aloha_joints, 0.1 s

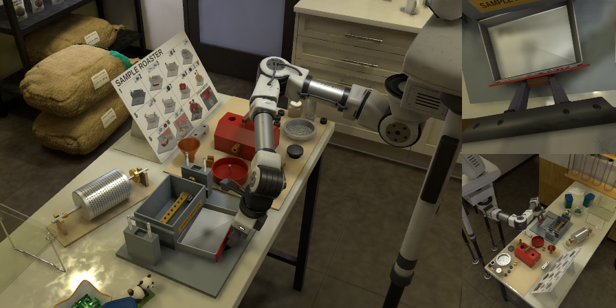R joints -4 100 -99 120 -105 85 114, 505 392 34, 33 7 -94, 20 -98 0, 39. Torso joints 685. Base. Camera 67 1080 947, 43 -66 -62, -84 -55 0
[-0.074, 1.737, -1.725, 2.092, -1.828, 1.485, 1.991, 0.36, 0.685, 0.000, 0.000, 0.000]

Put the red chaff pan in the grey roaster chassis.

[-0.097, 1.737, -1.730, 2.046, -1.823, 1.505, 2.024, 0.01, 0.685, 0.000, 0.000, 0.000]
